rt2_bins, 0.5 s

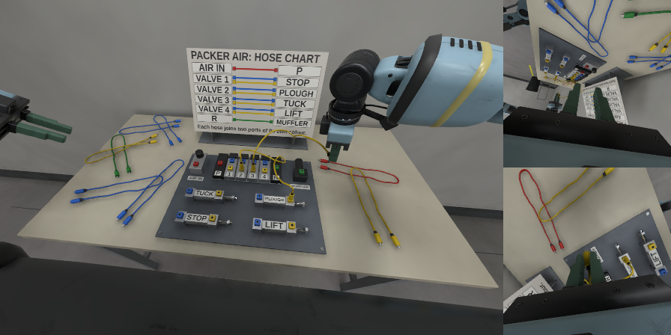R 522 -189 189, 1 -18 -98, -95 32 -7, 12. L 469 516 253, 25 -70 -67, 94 34 0, 25. Base. Head 5 50. Camera 174 7 523, 64 6 -76, 9 -100 0

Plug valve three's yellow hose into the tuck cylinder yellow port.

0 96 214 128 194 109 109 255 128 128 128 128 128 128 197 128 128 128 128 128
